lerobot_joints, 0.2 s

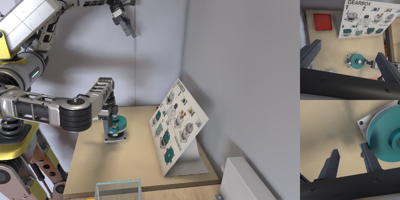R joints 87 25 -94 105 -94 86 -85, 397 -52 110, 0 0 -100, 25 97 0, 44. L joints 154 -16 135 77 63 85 -52, 519 241 474, 45 -36 -81, -32 -92 24, 110. Torso joints 451. Base. Camera 454 -899 655, 14 89 -43, 99 -14 3
{"right_j1.pos": 87.2, "right_j2.pos": 25.4, "right_j3.pos": -93.6, "right_j4.pos": 105.3, "right_j5.pos": -93.8, "right_j6.pos": 86.1, "right_j7.pos": -85.4, "right_grip.pos": 40, "left_j1.pos": 154.1, "left_j2.pos": -16.0, "left_j3.pos": 135.4, "left_j4.pos": 76.8, "left_j5.pos": 63.3, "left_j6.pos": 84.6, "left_j7.pos": -52.0, "left_grip.pos": 100, "t1.pos": 450.6, "forward.pos": 0.0, "left.pos": 0.0, "turn_left.pos": 0.0}

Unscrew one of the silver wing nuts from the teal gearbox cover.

{"right_j1.pos": 87.2, "right_j2.pos": 26.9, "right_j3.pos": -93.4, "right_j4.pos": 102.7, "right_j5.pos": -93.5, "right_j6.pos": 86.1, "right_j7.pos": -89.4, "right_grip.pos": 40, "left_j1.pos": 154.0, "left_j2.pos": -15.9, "left_j3.pos": 135.4, "left_j4.pos": 76.7, "left_j5.pos": 63.3, "left_j6.pos": 84.5, "left_j7.pos": -52.0, "left_grip.pos": 100, "t1.pos": 450.6, "forward.pos": -0.1, "left.pos": -0.1, "turn_left.pos": 0.0}
